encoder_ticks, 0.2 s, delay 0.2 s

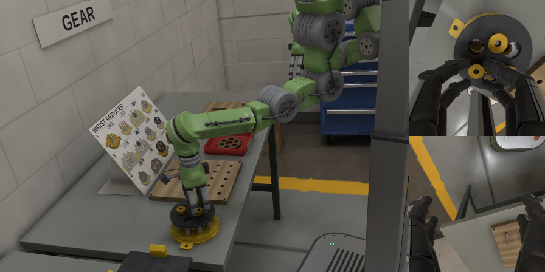R joints 31 -37 92 63 105 165 -16, 377 -371 144, 0 0 -100, 0 100 0, 126, tips 18 -74 147, 18 74 147, -18 74 147, -18 -74 147. L joints 63 -2 75 29 135 127 -147, 291 619 75, 0 0 -100, 78 -63 0, 17, tips 19 16 147, 18 -17 147, -18 -16 147, -18 16 147. Torso joints 768. Base. Camera -330 1333 761, 55 -71 -44, -82 -56 -14
2396,1628,3094,2767,3243,3922,1871,126,18,-74,147,18,74,147,-18,74,147,-18,-74,147,2770,2020,2905,2374,3584,3492,370,17,19,16,147,18,-17,147,-18,-16,147,-18,16,147,768,0,0,2048

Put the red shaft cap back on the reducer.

2396,1629,3093,2766,3243,3922,1871,126,18,-74,147,18,74,147,-18,74,147,-18,-74,147,2690,1999,2919,2430,3527,3577,640,19,19,18,147,18,-18,147,-18,-18,147,-18,18,147,768,0,0,2048
